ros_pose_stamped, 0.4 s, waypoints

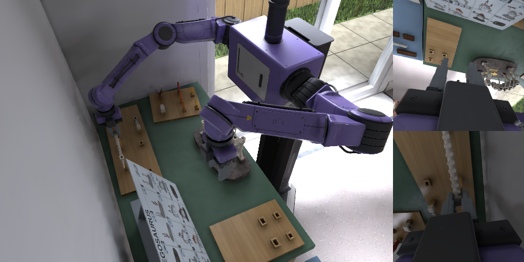R 660 -204 907, 0 0 -100, 99 -12 0, 17. L 460 320 1151, 0 0 -100, 0 -100 0, 40. Base. Camera 707 721 1822, -29 -61 -74, -89 46 -4
right_pose: {position: {x: 0.6599, y: -0.2037, z: 0.9069}, orientation: {x: -0.750, y: -0.662, z: 0.001, w: 0.000}}
right_gripper: {position: 0.0169}
left_pose: {position: {x: 0.4596, y: 0.3196, z: 1.1507}, orientation: {x: -1.000, y: -0.001, z: 0.000, w: 0.001}}
left_gripper: {position: 0.0405}
base: {forward: 0.0000, left: 0.0000, turn_left: 0.000}

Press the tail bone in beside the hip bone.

right_pose: {position: {x: 0.6570, y: -0.2022, z: 0.9544}, orientation: {x: -0.748, y: -0.663, z: 0.001, w: 0.001}}
right_gripper: {position: 0.0000}
left_pose: {position: {x: 0.4593, y: 0.3197, z: 1.1508}, orientation: {x: -1.000, y: -0.001, z: 0.000, w: 0.000}}
